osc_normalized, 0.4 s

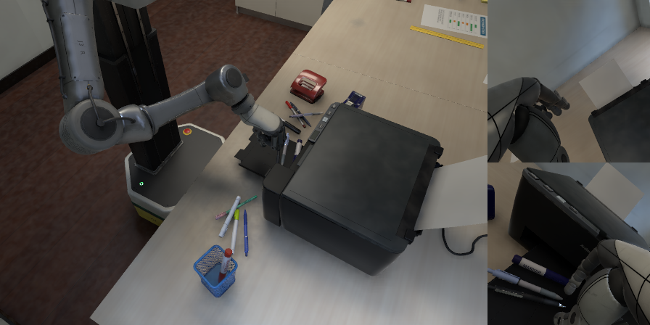R 547 -150 100, 12 1 -99, 99 4 12, 16, tips 15 28 134, 16 73 135, 7 47 80, -11 43 71. L 674 -23 564, 0 0 -100, -100 0 0, 104, tips 9 10 133, 25 -112 135, 6 -113 135, -11 -113 131. Camera 777 -737 829, -29 54 -79, 88 48 0

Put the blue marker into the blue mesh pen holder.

[0.222, 0.496, -0.059, -0.332, 0.090, 0.234, 0.70, 0.000, 0.000, 0.000, 0.000, 0.000, 0.000, 0.000, 0.000, 0.000, 0.000, 0.000, 0.000, 0.000, 0.005, 0.000, 0.000, 0.000, 0.000, -1.00, 0.000, 0.000, 0.000, 0.000, 0.000, 0.000, 0.000, 0.000, 0.000, 0.000, 0.000, 0.000]
